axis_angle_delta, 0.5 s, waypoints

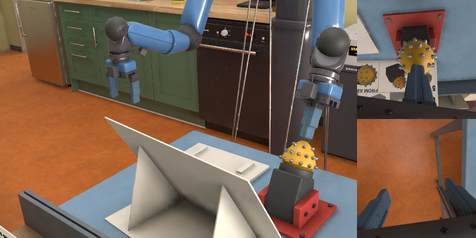R 543 -261 929, 0 0 -100, 0 100 0, 94. L 548 388 968, 50 0 -87, 22 97 13, 0. Camera 1464 814 1449, -68 -62 -40, -65 76 -6

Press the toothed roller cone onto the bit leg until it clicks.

right position: 0.0 0.0 0.0
left position: 0.4 0.0 -0.7; rotation: 0.26 -0.81 -0.52 0.1
